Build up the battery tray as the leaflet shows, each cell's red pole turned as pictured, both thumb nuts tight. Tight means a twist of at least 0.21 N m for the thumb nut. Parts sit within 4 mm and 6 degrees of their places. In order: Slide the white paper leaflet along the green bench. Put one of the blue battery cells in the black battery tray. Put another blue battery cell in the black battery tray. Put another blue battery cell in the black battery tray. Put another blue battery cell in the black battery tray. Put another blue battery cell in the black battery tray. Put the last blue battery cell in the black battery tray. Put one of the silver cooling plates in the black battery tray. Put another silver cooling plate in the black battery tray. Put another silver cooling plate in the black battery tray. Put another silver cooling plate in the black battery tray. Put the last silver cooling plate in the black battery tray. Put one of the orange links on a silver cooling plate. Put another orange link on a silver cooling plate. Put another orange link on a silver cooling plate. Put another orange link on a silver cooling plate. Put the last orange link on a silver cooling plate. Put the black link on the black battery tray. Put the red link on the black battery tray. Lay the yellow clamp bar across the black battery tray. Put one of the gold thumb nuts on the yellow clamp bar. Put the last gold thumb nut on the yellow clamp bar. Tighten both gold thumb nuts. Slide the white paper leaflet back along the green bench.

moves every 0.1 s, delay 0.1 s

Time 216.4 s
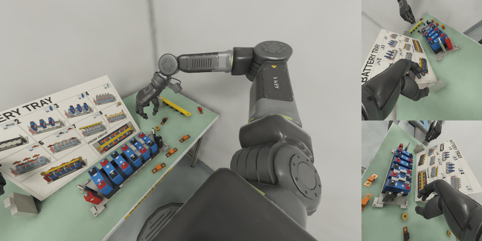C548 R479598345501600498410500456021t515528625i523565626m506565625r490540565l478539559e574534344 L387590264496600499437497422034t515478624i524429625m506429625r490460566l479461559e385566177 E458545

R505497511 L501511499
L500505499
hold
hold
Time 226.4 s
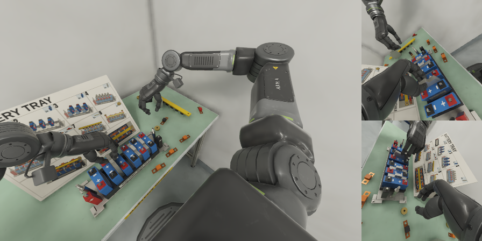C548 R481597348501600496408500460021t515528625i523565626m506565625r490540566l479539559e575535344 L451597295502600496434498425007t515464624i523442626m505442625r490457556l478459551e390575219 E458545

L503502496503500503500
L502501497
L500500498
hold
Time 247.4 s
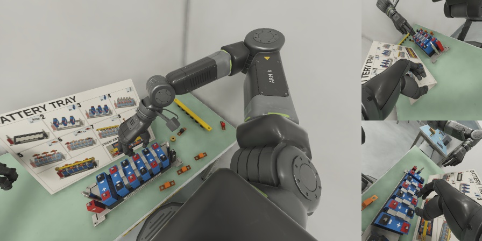C548 R477599305500600497419498442032t515524624i524570626m507571625r490540562l479539557e567529345 L391587269496600501411497455023t515472624i524434625m506435625r490460566l479461559e384566194 E458545

R519496552498500496500r500500502e523510495
R517496553e515508496
R514495553499500498500r500500502
R512498552500501499500
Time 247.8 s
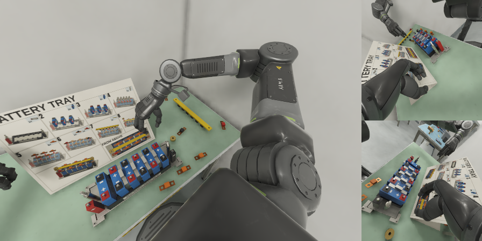C548 R485596326503600492419498442034t515522624i524571626m507572625r490540565l479539559e578535343 L391587268496600501411497455023t515472624i524434625m506435625r490460566l479461559e384566194 E458545

R509500554502502500500
R504500553504503501500
R498499553505503502500e489498504
R492500551507503503500e482496506
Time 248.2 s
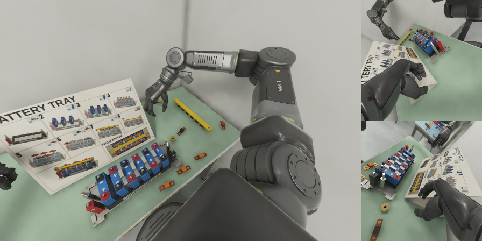C548 R489596349503600494417499444034t515522624i524571626m507572625r490540566l479539559e577538343 L391587268496600501411497455023t515472624i524434625m506435625r490460566l479461559e383566194 E458545

R487501550508503504500
R481501547509503505500
R475499545510501505500
R466500538510498505500e461501508
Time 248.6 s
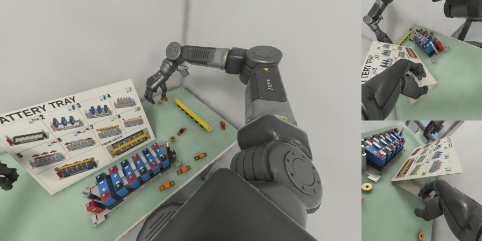C548 R483598371497600503415499448034t515522624i524571626m507572625r490540566l479539559e569538346 L391587269496600501411497455023t515472624i524434625m506435625r490460566l479461559e383566194 E458545

R458500528509495505500e454501507
R451499515508491505500
R448501504507488504500
R449502497506488504500
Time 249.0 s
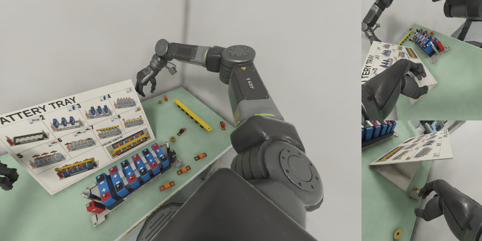C548 R466599385490598514419500442034t515522624i524571626m507572625r490540566l479539559e551540349 L391588269496600501411497455023t515472624i524434625m506435625r490460566l479461559e384566194 E458545

R454504495505489504500
R467507496504491503500
R481510498502495502500
R492508499501498501500
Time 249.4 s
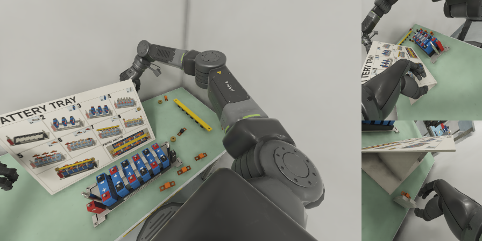C548 R447601385482597519429501429034t515522624i524571626m507572625r490540566l479539559e532544348 L391588268496600501411497455023t515472624i524434625m506435625r490460566l479461559e384566194 E458545

R498504499
hold
hold
R501499499
hold
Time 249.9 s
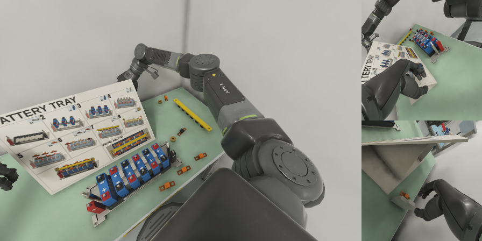C548 R445603385481596519430501428034t515522624i524571626m507572625r490540566l479539559e529546348 L391588268496600501411497455023t515472624i524434625m506435625r490460566l479461559e384566193 E458545

R501504499
R501514500e498505499
R502520500500501501500e499509501
R501521500e499510500
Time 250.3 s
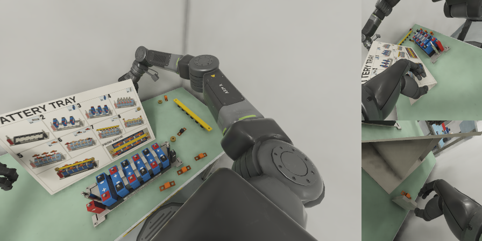C548 R445607385481596519430501428034t515522624i524571626m507572625r490540566l479539559e529547348 L391587268496600501411497455023t515472624i524434625m506435625r490460566l479461559e384566194 E458545

R501515500t500505500i500494500m500495500
R501507499
R502502499t500505500i500494500m500495500
Rt500505500i500494500m500495500
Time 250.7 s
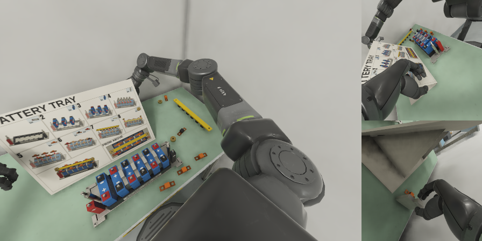C548 R445613385481596519430500429025t515526624i524566626m507567625r490540566l479539559e529550348 L391587268496600501411497455023t515472624i524434625m506435625r490460566l479461559e384566193 E458545

Rt500504500i500494500m500495500
Rt500504500i500494500m500495500
Rt500504500i500494500m500495500
Rt500505500i500494500m500495500
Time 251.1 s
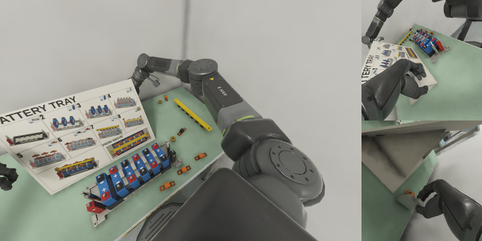C548 R445613385481596519430500429014t515531624i524559626m507562625r490540566l479539559e529550348 L391587268496600501411497455023t515472624i524434625m506435625r490460566l479461559e384566193 E458545

Rt500505500i500494500m500495500
Rt500500499i499499499m500495500
Rm500494500
Rt501511497i498493498m499497498r500500499
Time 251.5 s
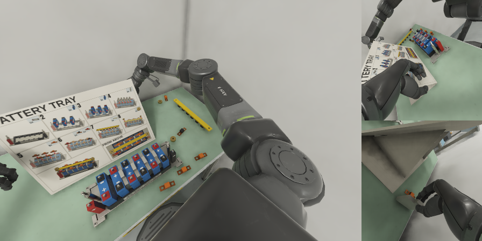C548 R445613385481596519430500429010t515531625i524556626m507556626r490540566l479539559e529550348 L391587268496600501411497455023t515472624i524434625m506435625r490460566l479461559e384566194 E458545

Rt502520494i498489497m499495496r500500497l500500497
Rt502527491i498487496m499493495
Rt502524491i497486494m499491495r500500497
R501497499r500500497l501501498
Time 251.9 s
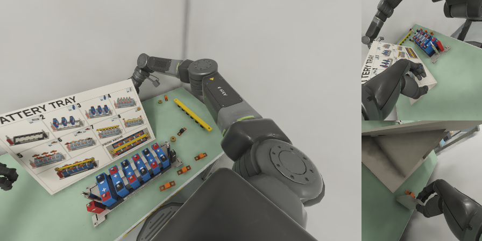C548 R445613385481596519430500429007t515534624i524556626m506556625r490540563l479539557e529550348 L391587268496600501411497455023t515472624i524434625m506435625r490460566l479461559e384566194 E458545

R501495499r500500497l501501498
R501487500t503523492r500500497l501501498
R502476500r500500497l500500498
R510467501499502499500
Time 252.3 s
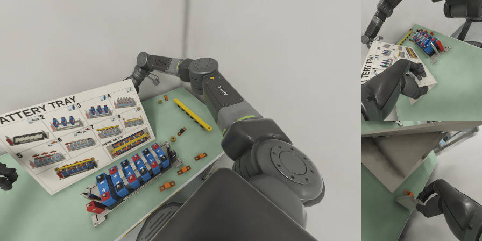C548 R445610385481596519430500429007t514534624i523555626m506556625r491540560l479541554e530549348 L391587268496600501411497455023t515472624i524434625m506435625r490460566l479461559e384566193 E458545

R523462502497505497500r500501497l500500498
R537467504495508495500e527479503
R546477506493510494500e530483503
R551486501491509493500r499501499l500501499e537488500
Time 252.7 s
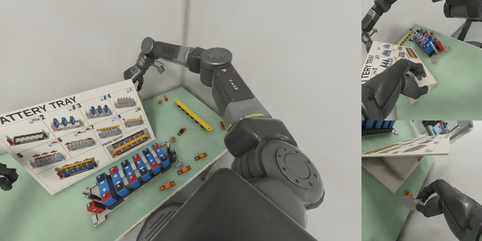C548 R456597387487598516424501435007t514534625i523555626m506556625r491541557l479541552e537542349 L391587268496600501411497455023t515472624i524434625m506435625r490460566l479461559e384566193 E458545

R552490490490508493500e542492500
R546490477491505494500e544492498
R538491465492501494500i498486494r500502499e541493494
R529491455493497495500e535495494
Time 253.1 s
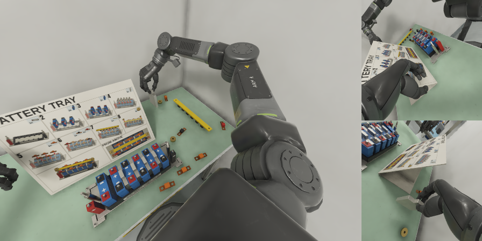C548 R477593380497600504418500443007t514534625i523555626m506556625r490541556l478542552e555537348 L391587268496600501411497455023t515472624i524434625m506435625r490460566l479461559e384566193 E458545

R522493450494495496500e531496493
R516493446495495496500
R509493444496495497500
R503493443497495498500
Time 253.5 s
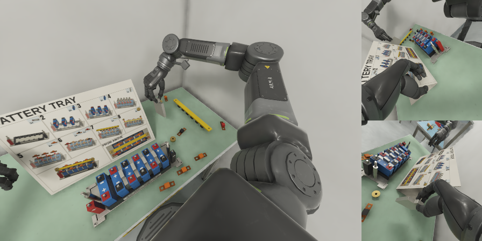C548 R486590359503600496422500438007t514534625i525554626m506556625r490543556l478542551e569535346 L391588269496600501411497455023t515472624i524434625m506435625r490460566l479461559e383566194 E458545

R497493443498496499500e509495496
R492493442499497499500e501493498
R487494444500498500500e494492500
R482494447501499501500e488488501
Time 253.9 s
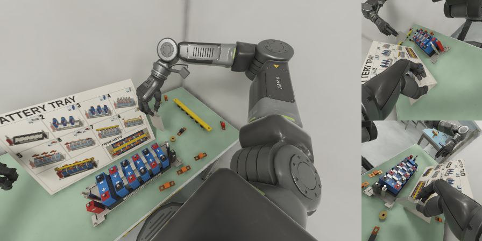C548 R484588335505600495425501434007t514534625i525554626m506556625r490543556l478542551e574534344 L391587269496600501411497455023t515472624i524434625m506435625r490460566l479461559e383566194 E458545

R479495448502499502500t504523491i496486494m500491496e483486502
R477496448502500503500e479485502
R474494447503500504500e472481501
R474494449504501505500e468476498
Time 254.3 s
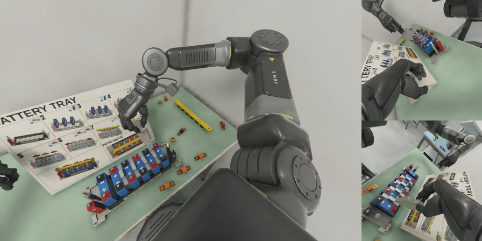C548 R474587314502600498425500433007t514534625i525554626m506557625r490543556l478542551e567528345 L391588269496600501411497455023t515472624i524434625m506435625r490460566l479461559e384566194 E458545

R474494449505501505500e464469494
R475492449507502507500e460461487
R475490449509502509500t505523492i495485494e458452477
R477493453510503510500
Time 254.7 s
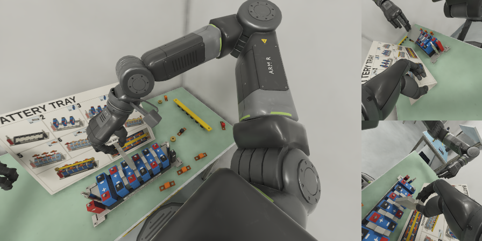C548 R463585293494600508424501435007t514534625i525554626m506557625r490543556l478542551e551515342 L391588269496600501411497455023t515472624i524434625m506435625r490460566l479461559e384566194 E458545

R481501457510503509500e455459468
R486508467508502508500e461483482
R493514484e474505498
R499515497e486512506
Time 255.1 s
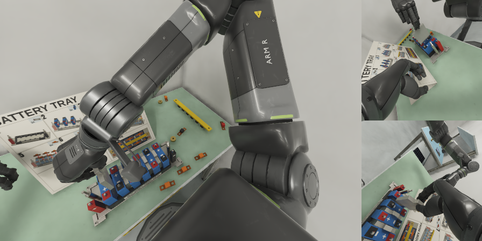C548 R455587279484597521422500437007t515534625i522555626m506556625r490543556l478542551e534499332 L391588269496600501411497455023t515472624i524434625m506435625r490460566l479461559e384566195 E458545

R501508502e494508505
R501502501500500501500e498503502
hold
hold
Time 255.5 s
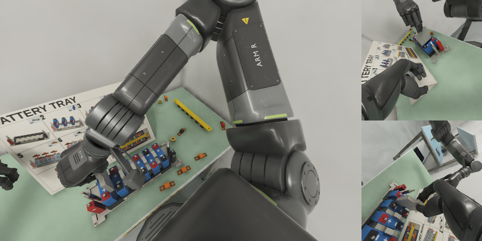C548 R454591279483596520422499438007t515534625i522555626m506556625r490543556l478542551e530503333 L391588269496600501411497455023t515472624i524434625m506435625r490460566l479461559e384566194 E458545

hold
hold
R501499500498501498500
R500500500497503495500
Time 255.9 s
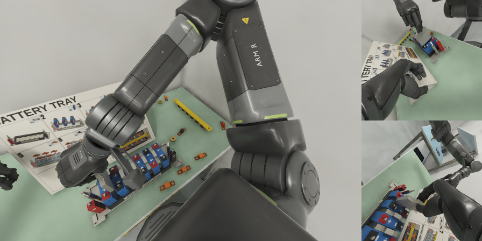C548 R454591279483597520422500438007t515534625i522555626m506556625r490543556l478542551e530503333 L391588269496600501411497455023t515472624i524434625m506435625r490460566l479461559e384566194 E458545

R499501499
Ri498484493m499493496
R502501500
R502502501
